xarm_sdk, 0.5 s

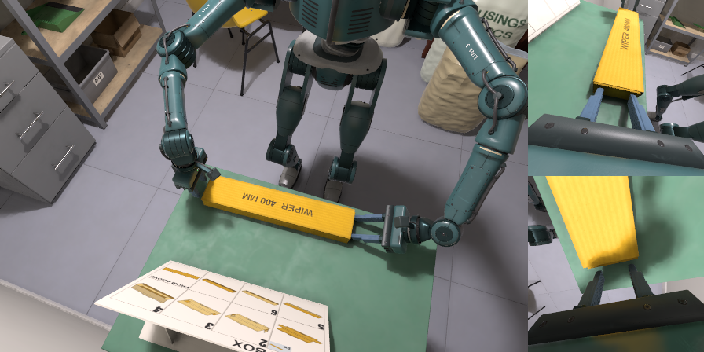R 562 -247 34, 0 3 -100, 100 5 0, 44. L 537 210 25, 4 -85 -52, -100 -5 1, 44. Base. Camera 906 110 871, -45 -20 -87, -34 94 -4
right.set_servo_cartesian([562.2, -247.3, 34.5, -179.9, -1.6, 93.1])
right.set_gripper_position(341)
left.set_servo_cartesian([536.7, 210.2, 25.0, 179.2, -58.3, -86.2])
left.set_gripper_position(344)
base.move(0.0, 0.0, 0.0)

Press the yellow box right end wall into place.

right.set_servo_cartesian([559.4, -238.5, 33.9, -179.9, -1.6, 93.1])
left.set_servo_cartesian([536.6, 210.4, 25.0, 179.5, -58.3, -86.4])
base.move(0.1, 0.0, 0.0)
